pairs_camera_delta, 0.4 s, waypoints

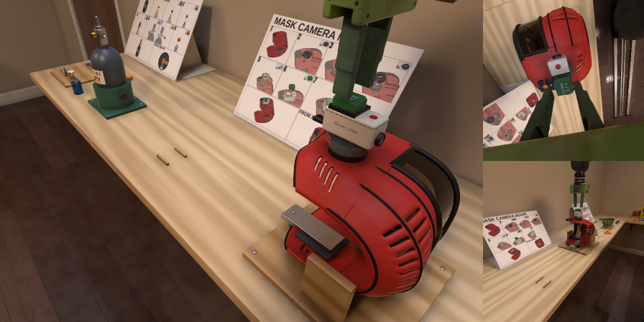R 138 -88 398, -1 81 59, -75 38 -53, 36. Camera 462, 1 -81 -59

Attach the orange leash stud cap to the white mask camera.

position x=+21 y=-16 z=+30 rotation rx=+0.0 ry=-0.4 rz=-0.3 grip=-14
